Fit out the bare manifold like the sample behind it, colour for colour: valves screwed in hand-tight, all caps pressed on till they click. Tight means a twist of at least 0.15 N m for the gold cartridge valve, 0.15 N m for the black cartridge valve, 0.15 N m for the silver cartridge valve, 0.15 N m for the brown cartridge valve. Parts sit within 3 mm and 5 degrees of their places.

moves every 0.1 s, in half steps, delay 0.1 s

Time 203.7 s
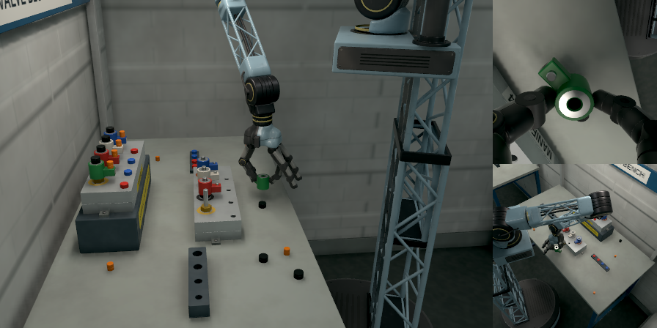C523 R515655581504600499592496461035t500469675i530604672m500527677r470603672e489498654

R425452410500600500500t500518494i500496502m500474490r500496502e495520497
R427450410498598501500t500520493i500496502m500471488r500496502e493524487
R429450411499598502500r500496502e487518481
R430448413501598502500t500521493i500497501m500469488r500497501e483518467
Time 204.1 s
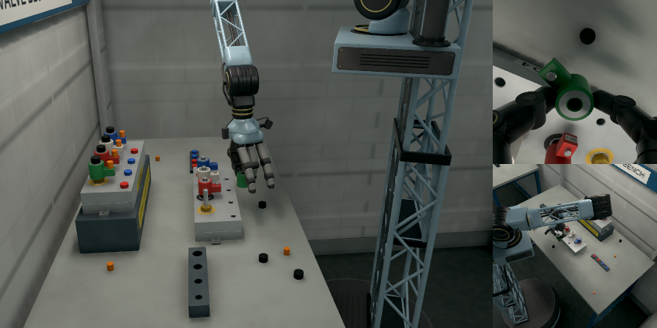C523 R500645563502600497542496409034t500470675i530599675m500527677r470597675e488502654

R430448413500596500500e481514459
R432452421498590501500e483508457
R438456427499580502500t500521493i500498501e482502455
R449470441501564502500e483506459
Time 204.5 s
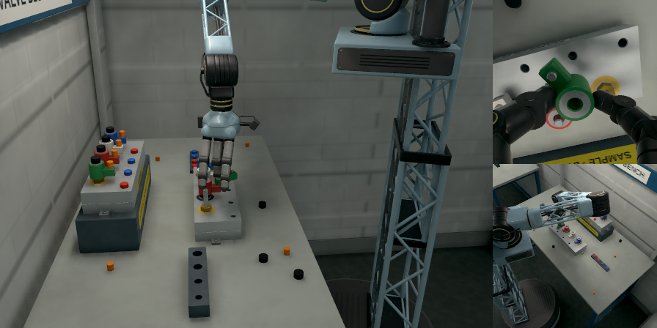C523 R485634545500600497473497404033t500470675i530596676m500527677r470594676e484504646

R462484450498548501500
R477502469498530501500
R491516488499516502500
R498516499501506502500
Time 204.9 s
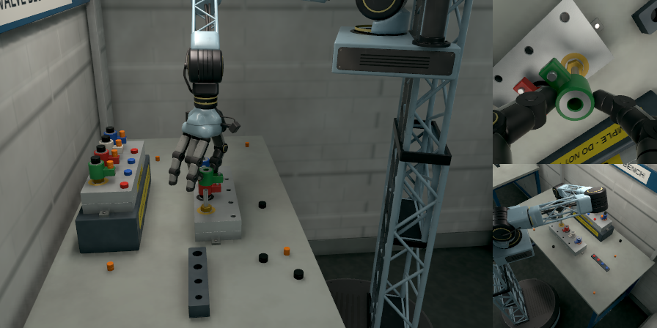C523 R476630534498600497440497420033t500471675i530595677m500527677r470594676e481506638

hold
hold
hold
R502500499
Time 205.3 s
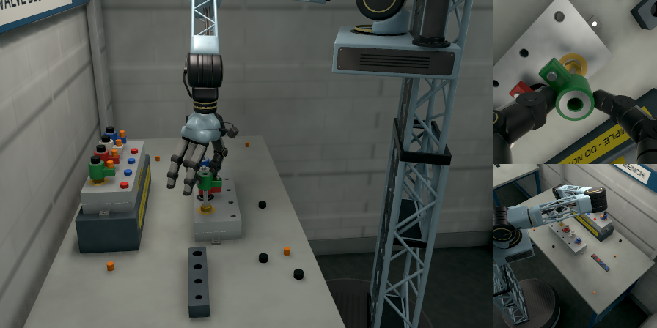C523 R476633534498600498437497422033t500471675i530595677m500527677r470594676e480507637

R501504498500498500500
R503508497500496500500
R502510499
R502510501
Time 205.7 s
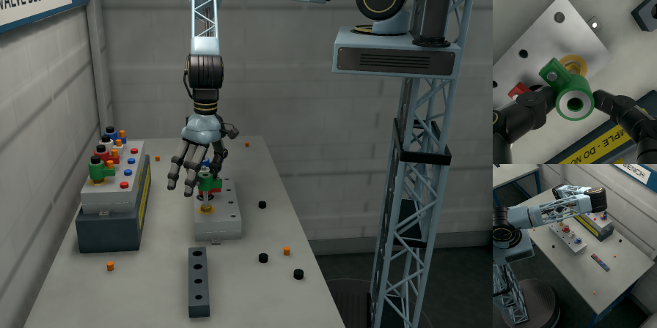C523 R476634534498600497439497421033t500471675i530595677m500527677r470594676e480507636

R501510502e500512506
R500510500
R500510500
R500510500
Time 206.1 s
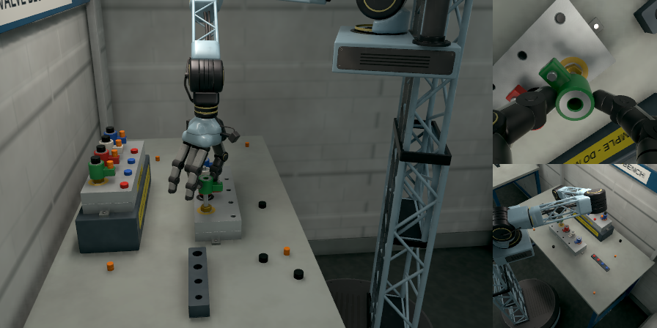C523 R476636534498600497439496421033t500470675i530595677m500527677r470594676e480510637

R500510500
R500512500
R500512500
R500512500
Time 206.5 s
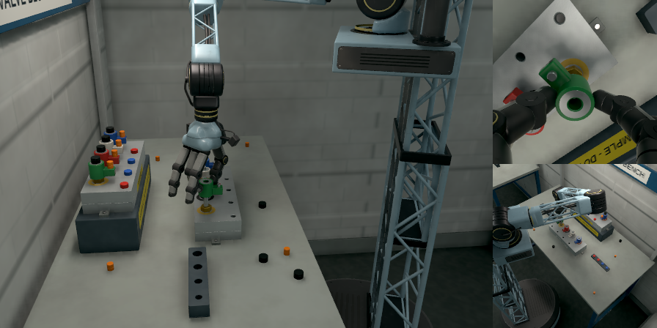C523 R476639534498600498439497421033t500470675i530595677m500527677r470594676e480511636

R500510500
R500510500
R501510498
R501510498
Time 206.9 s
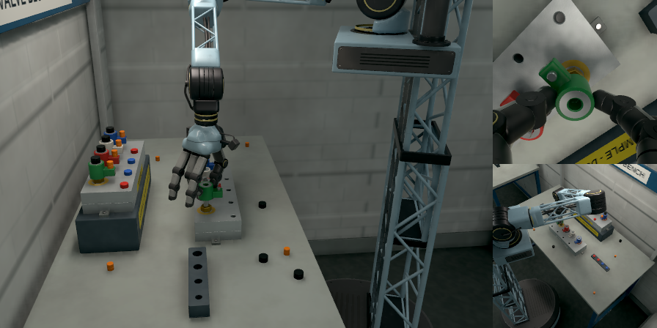C523 R476641534498600498439497421033t500470675i530595677m500527677r470594676e479513635

R502510499e500516500
R502512499
R501512498
R501510498
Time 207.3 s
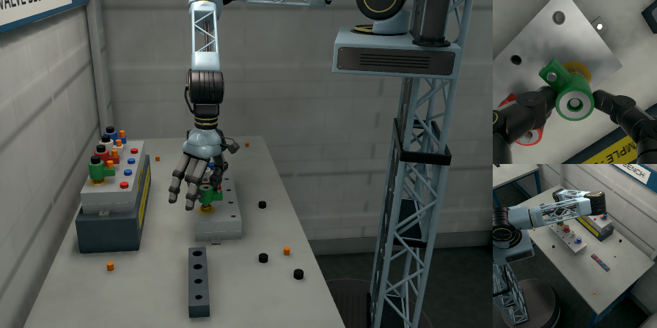C523 R476643534498600498439497421033t500470675i530595677m500527677r470594676e479515635

R501510498
R501512498
R501512498
R501512498
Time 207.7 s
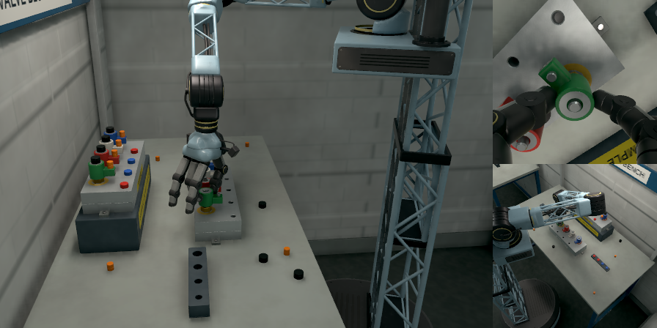C523 R476646534498600498439497421033t500470675i530595677m500527677r470594676e479516635

R501508498
hold
hold
R502506499t500511497m500483495
Rt500501500m500499500
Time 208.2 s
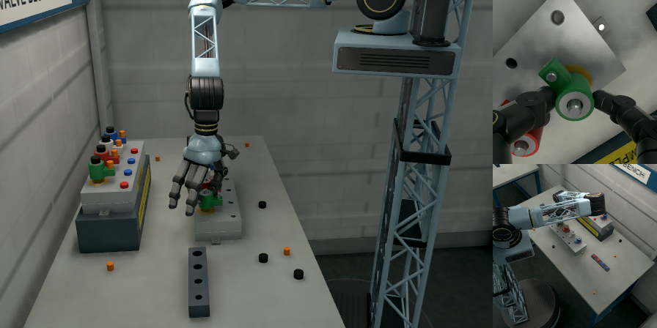C523 R476647534497600497439496421033t500470675i530595677m500527677r470594676e479517634

R502506499t500499500m500501500
Rt500499500
Rt500499500
Rt500499500m500500499
R501500502t500495500i500502499m500504500r500502499
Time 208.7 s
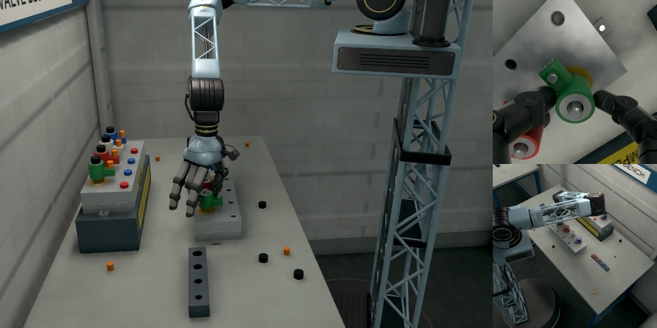C523 R476648534498600497439497421038t500468675i530595677m500529677r470594676e479518634

R501496502t500493500i500516491m500507500r500515492
R500484500500498500500t500493500i500519489m500507501r500520489
R499466498500496500500t500496501i500519488m500504501r500520488e503478510
R501440498500488500500i500515489r500516489e505462513
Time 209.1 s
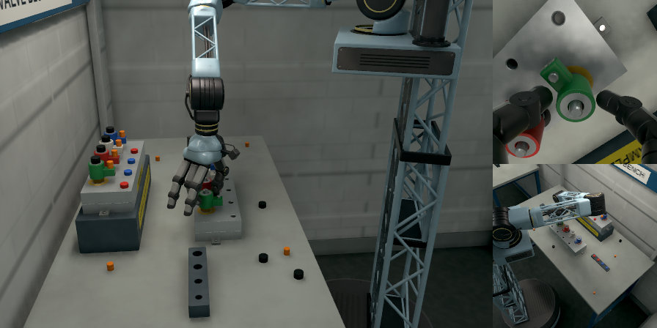C523 R476647534498600497439496421049t500463675i530606670m500535677r470606671e479517634

R502416501500480500500i500512491r500511491e509438518
R498390509500472500500t500501500r500507494e517416525
R493370514500466500500t500502500i500505496m500498500r500503497e525406531
R487368522501464498500t500506500m500495500r500504496e531410537
